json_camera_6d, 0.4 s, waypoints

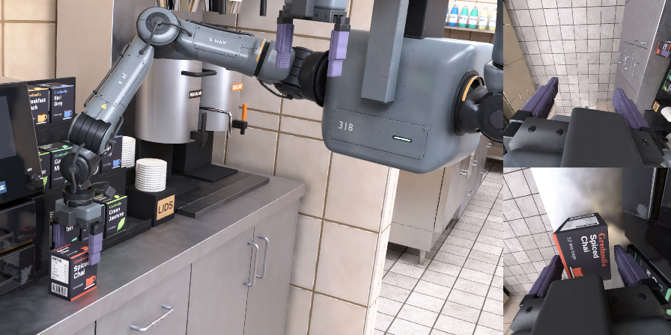R -398 196 1461, -9 96 25, -89 -19 41, 88. L 95 -172 1073, -9 96 26, -77 -23 59, 94. Base. Camera 690, 9 -96 -26
{"right": {"position": [-0.398, 0.196, 1.461], "rotation": [-0.438, 0.189, -0.879, -0.894, -0.190, 0.405], "gripper": 0.088}, "left": {"position": [0.095, -0.172, 1.073], "rotation": [-0.627, 0.142, -0.766, -0.774, -0.232, 0.590], "gripper": 0.094}, "base": [0.000, 0.000, 0.000]}

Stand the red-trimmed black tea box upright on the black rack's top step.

{"right": {"position": [-0.398, 0.196, 1.463], "rotation": [-0.440, 0.188, -0.878, -0.894, -0.191, 0.406], "gripper": 0.085}, "left": {"position": [0.095, -0.172, 1.073], "rotation": [-0.627, 0.143, -0.766, -0.773, -0.233, 0.590], "gripper": 0.094}, "base": [0.000, 0.000, 0.000]}
